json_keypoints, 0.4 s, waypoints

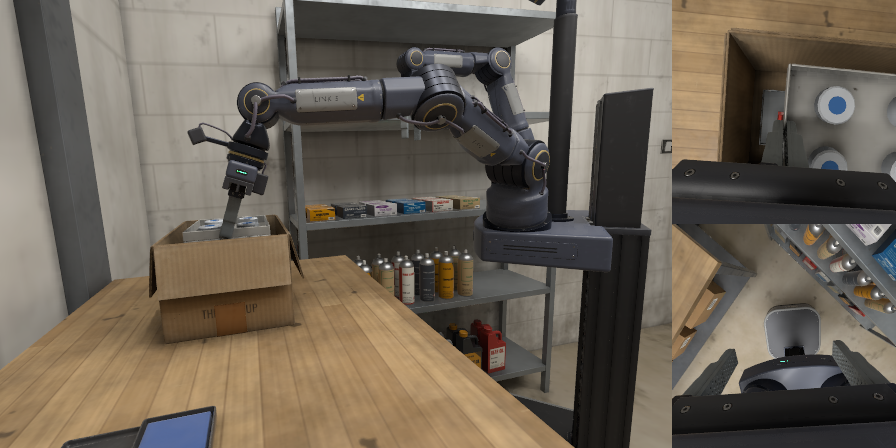R 374 48 361, 0 0 -100, 0 -100 0, 110. L 485 733 166, 24 23 -94, 70 -71 0, 3. Camera 3 1150 264, 51 -84 -16, -86 -51 -4
{"right": {"points": [374.7, 48.7, 480.8, 374.4, 113.5, 360.7, 374.5, -16.5, 360.9]}, "left": {"points": [456.3, 705.3, 279.6, 492.6, 724.8, 166.3, 476.7, 740.8, 166.2]}}

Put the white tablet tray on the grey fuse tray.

{"right": {"points": [374.2, 48.6, 480.6, 374.0, 113.5, 360.6, 374.0, -16.5, 360.7]}, "left": {"points": [454.6, 706.2, 271.2, 490.4, 727.7, 158.3, 476.2, 741.7, 158.2]}}
